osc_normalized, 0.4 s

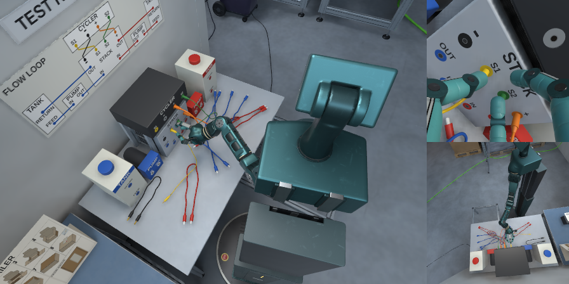R 343 497 1015, 24 92 -32, 88 -6 47, 30, tips 0 -22 153, 22 13 154, -19 11 153. Base. Camera -257 102 2055, 47 18 -86, 25 -96 -6

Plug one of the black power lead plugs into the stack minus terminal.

[-0.020, -0.079, 0.054, 0.000, 0.000, 0.000, 0.62, 0.000, 0.000, 0.000, 0.000, 0.000, 0.000, 0.000, 0.000, 0.000, 0.000, 0.000, 0.000]
